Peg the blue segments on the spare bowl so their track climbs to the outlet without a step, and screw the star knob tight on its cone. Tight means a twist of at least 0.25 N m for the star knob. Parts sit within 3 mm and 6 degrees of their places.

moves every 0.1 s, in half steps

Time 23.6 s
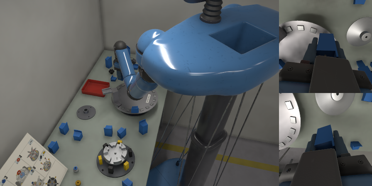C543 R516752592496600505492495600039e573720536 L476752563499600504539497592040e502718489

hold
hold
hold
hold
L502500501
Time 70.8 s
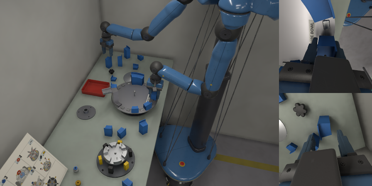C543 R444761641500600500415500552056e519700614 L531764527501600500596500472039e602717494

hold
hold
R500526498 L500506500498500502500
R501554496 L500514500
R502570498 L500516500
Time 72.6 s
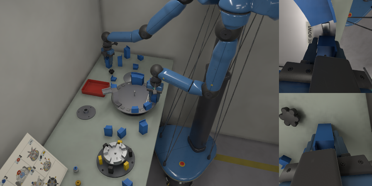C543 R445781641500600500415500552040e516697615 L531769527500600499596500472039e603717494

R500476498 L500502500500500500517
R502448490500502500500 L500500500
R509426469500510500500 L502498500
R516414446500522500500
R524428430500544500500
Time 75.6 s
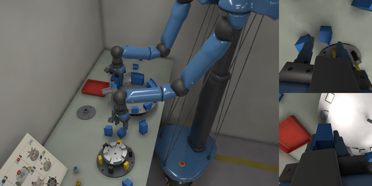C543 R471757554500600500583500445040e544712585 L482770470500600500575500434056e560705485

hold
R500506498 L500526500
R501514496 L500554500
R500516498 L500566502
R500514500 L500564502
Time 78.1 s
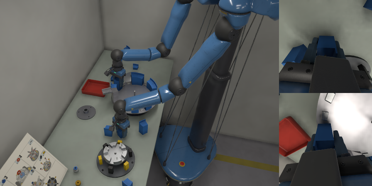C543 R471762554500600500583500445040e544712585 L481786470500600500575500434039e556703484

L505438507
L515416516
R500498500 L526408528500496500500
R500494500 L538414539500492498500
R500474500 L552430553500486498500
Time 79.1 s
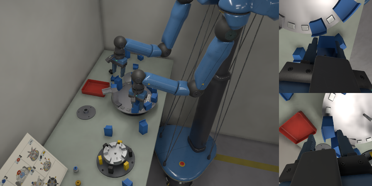C543 R472742559491600497581506442057e546713587 L506755497499600500591501459039e583714494

R531500597499526506500 L571484577502466502500
R536524613500538500500 L568484579502466502500
R539536617499548494500 L570484579503468503500
R540540616500554492500 L568486579505470503500
R540542612500558490500 L569488577506472501500
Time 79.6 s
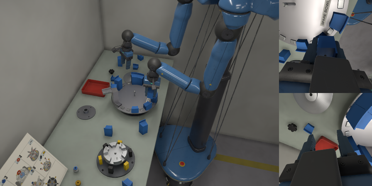C543 R483749590493600499551503414057e561716595 L525750518495600501599505488039e599717495

R539542611501560488500 L571488577504474499500
R538542613501558488500 L569494575502478498500
R538544613500556492500 L564504570503484497500
R538548613501552496500 L551524557501490494500
R537552611502544498500 L536544539497496493500
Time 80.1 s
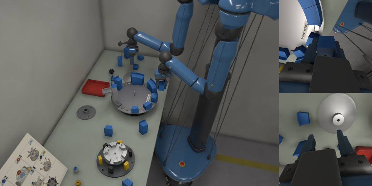C543 R493761620500600499501499400057e568717597 L542752536497600501600502504039e606717492

R532562602502530498500 L520560519497498493500
R526568584502518498500 L505568503
R517560553 L500554498
R507544524502502500500 L500534498
R502524509 L500516500
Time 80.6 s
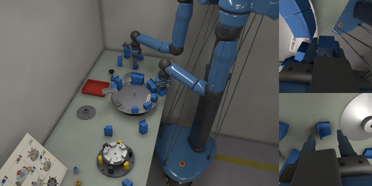C543 R498776636500600499489499401057e568717597 L543766537500600500600500504039e607717490

hold
hold
hold
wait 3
L502498500
hold
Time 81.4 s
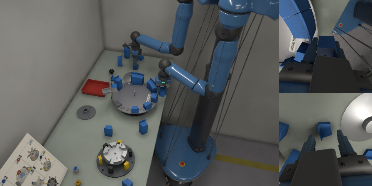C543 R498776636500600500489500401057e568717597 L543766537500600500600500504039e607717490

hold
hold
R500526500 L482500500498500500500
R500550500 L465500500
R500552500 L459500499498500500500
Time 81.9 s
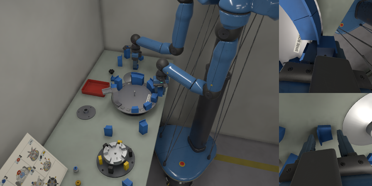C543 R498783636500600500489500401057e567717597 L539766537500600499600500504039e605717492

R498538500500500500460 L461500499
R500520500500500500460 L469500499
R502506500500500500460 L480502500
L488506499
R500498498502500502460 L494508499
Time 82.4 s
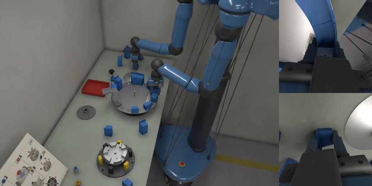C543 R498787636500600500489500401036e567717598 L532767537500600499600500504039e599717496

R500498500502500500463 L498512500
R500500500500500500500 L500514500
L500512500
L500510500
hold
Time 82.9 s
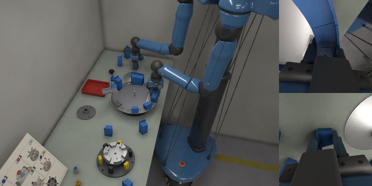C543 R498787636500600500489500401035e567717598 L532770537500600499600500504039e599717496

hold
hold
hold
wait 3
R498498502
hold
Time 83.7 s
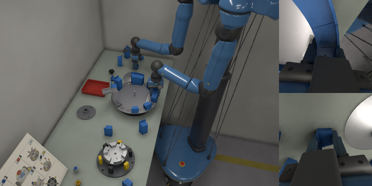C543 R498787636500600500489500401035e567717598 L532770537500600499600500504039e599717496

hold
hold
R500484502 L500504500500500500517
R500464500 L500502500
R500436498 L500500500
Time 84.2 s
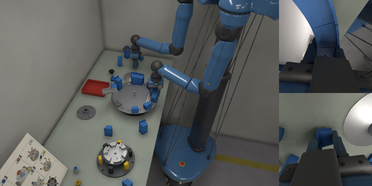C543 R498782636500600500489500401035e567717597 L532770537500600500600500504039e600717496

R499412496
R499400487500500500500
R499400477502496502500 L500496500
R499406461503484507500 L500476500
R500418445502472509500 L501450494
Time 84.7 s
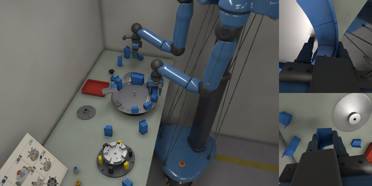C543 R497755630495600502497502400035e570717596 L532766537500600499600500504056e599717496

R500434428503458507500 L502418480503500505500
R500452420501448504500 L505400460504498509500
R500470416502442502500 L510416430504492509500
R501482414502438502500 L511446404504484509500
R500488416500438502500 L516482385501478506500
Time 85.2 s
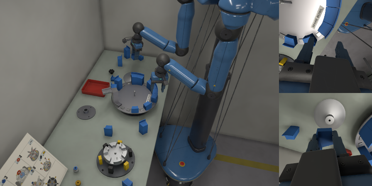C543 R497745608491600501547505412035e576716595 L534746519492600503599508513056e607717492

R500490420500436502500 L520510375498472502500
R499492422501434504500 L522524374497468495500
R501494424501434504500 L522528374496464491500
R500494426503434505500 L522528374496462491500
R498492426503434505500 L522530374498460491500
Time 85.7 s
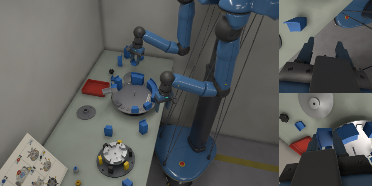C543 R498743587488599497589510456035e578716597 L540752485497600500590503543056e618715495

R499492424503434503500 L522530376499458494500
R501492422503434505500 L520528373499458496500
R500492420503436505500 L520528373498458498500
R500490418503438505500 L520530373498458498500
R501492414503440505500 L520528373498460498500
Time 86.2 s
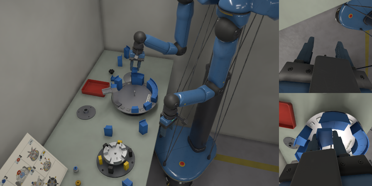C543 R498740565486599493598514515035e573717598 L545760451500600501566499575056e609716498

R500492410503442505500 L518528373498462500500
R501498404502448502500 L518528373498466500500
R502506402502456498500 L520528373498470500500
R502518416505472495500 L519526379498474500500
R504530437506486491500 L519524389498480500500
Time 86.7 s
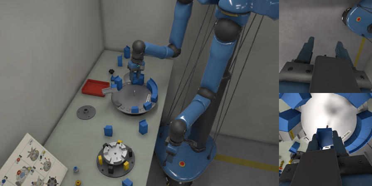C543 R498742541490599493585512552035e562716591 L550768417500600501542499591056e596716485

R502532464506494491500 L515518417498488500500
R501526486 L509510449498494500500
R502514498 L503504476
R502504502
hold
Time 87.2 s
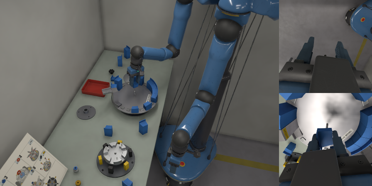C543 R498747537493600495584508553035e560716588 L552770408500600500539500592056e592714476

hold
hold
hold
hold
R500500498 L502500498
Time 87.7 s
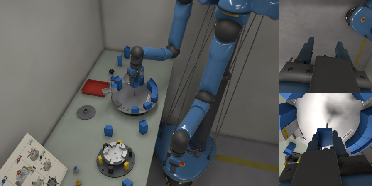C543 R498747537494600495584508553035e560716588 L552770407500600500539500592056e592714476

hold
L500500500
hold
hold
B501502496
B505506482
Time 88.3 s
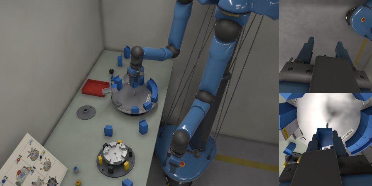C543 R498747537493600495584508553035e560716588 L551770407500600500539500592056e592714476

B509512465
R498500498 B513517451
B515519442
B516519440
B514518446
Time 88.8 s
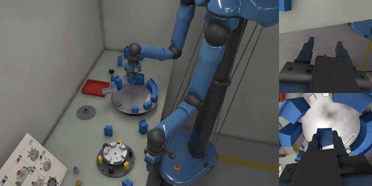C543 R493747547493600496593508537035e563716586 L521770409500600500556500583056e574714469

B511514459
B506507475
hold
hold
hold
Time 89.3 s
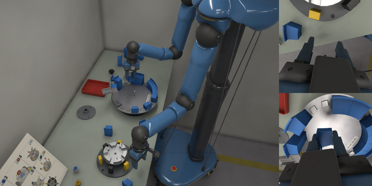C543 R491747552492600497595508529035e565716585 L508770413500600500562500578056e566714468

hold
hold
hold
hold
hold
